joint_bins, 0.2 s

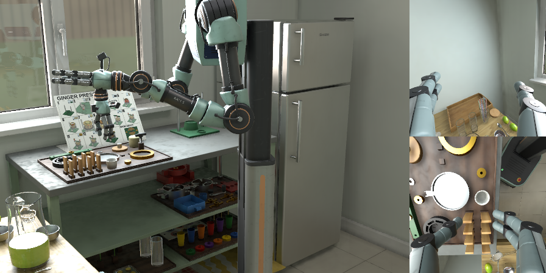R joints 12 3 93 3 -105 -120, 482 -258 159, 0 0 -100, -51 86 0, 53, tips 0 -36 145, 12 35 147, -12 35 147. L joints -14 8 132 -3 -23 91, 549 251 466, 100 -2 8, -1 -98 -18, 126, tips 0 75 145, 12 -74 147, -12 -74 147. Torso joints 945. Base. Camera 316 1680 650, -13 -96 -26, -99 14 -1

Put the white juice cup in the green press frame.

118 127 115 127 151 76 109 128 128 128 128 128 128 128 128 128 128 128 128 128 128 128 255 128 128 128 128 128 128 128 128 128 128 128 128 128
